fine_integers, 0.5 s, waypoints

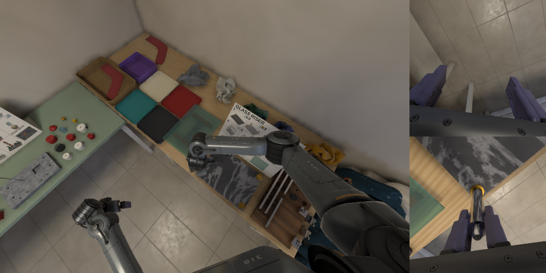R 369 -33 154, 0 0 -100, -100 -8 0, 24. L 304 396 162, 0 0 -100, 0 100 0, 94. Base. Head -17 68. Camera 215 -17 986, 36 -11 -92, -30 -96 0
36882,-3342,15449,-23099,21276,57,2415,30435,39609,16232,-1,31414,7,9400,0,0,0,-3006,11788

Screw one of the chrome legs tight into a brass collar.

37149,-3618,15238,-7876,30392,51,1295,30440,39515,16241,-3,31411,3,9400,-2,11,-2,-3001,11788
